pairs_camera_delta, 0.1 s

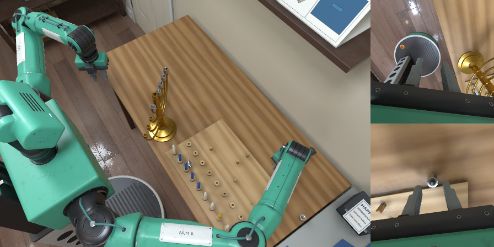R 388 202 1107, 3 48 88, 53 74 -42, 40. L -346 -187 1097, 3 48 88, 100 -5 -1, 34. Base. Camera 1146, -3 -48 -88

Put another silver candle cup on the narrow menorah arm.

R: position x=+1 y=+10 z=+17 | L: position x=+0 y=+0 z=+0 rotation rx=-0.1 ry=+0.0 rz=+0.0 | base forward=+0 left=+0 turn_left=+0.0
